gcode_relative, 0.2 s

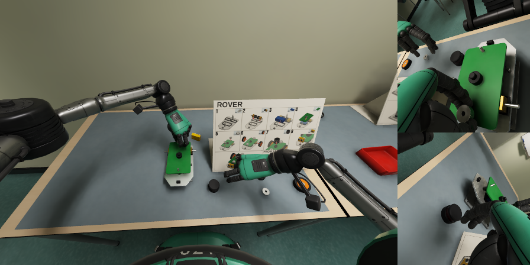R 319 -162 882, 27 6 -96, -6 100 5, 80, tips 15 -1 124, 24 94 125, 6 94 126, -10 40 66, -21 39 60. L 475 69 896, 1 -1 -100, 77 63 1, 18, tips 16 -30 124, 23 -62 125, 7 -64 125, -10 -43 56, -22 -42 51. Base. Head -2 42. Camera 118 -2 1340, 68 -2 -73, -3 -100 0

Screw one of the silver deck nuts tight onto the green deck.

T2 G91 G1 X0.5 Y0.0 Z-0.1 A-0.3 B0.1 C-23.7 S2.9
